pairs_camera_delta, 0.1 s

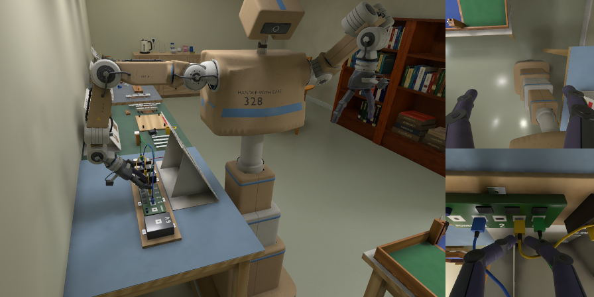R -295 142 1142, 60 55 58, -36 -45 81, 11, tips 0 -14 146, 0 14 146. L 422 -102 932, -4 90 43, -93 12 -34, 126, tips 0 75 146, 0 -74 147. Base. Camera 705, 4 -90 -43

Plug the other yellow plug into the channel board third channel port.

R: position x=+1 y=+1 z=+1 grip=-4 thumb thumb_x=+0 thumb_y=+1 thumb_z=+0 index index_x=+0 index_y=-1 index_z=+0 | L: position x=+0 y=+0 z=+0 rotation rx=-0.1 ry=+0.0 rz=+0.0 | base forward=+0 left=+0 turn_left=+0.0
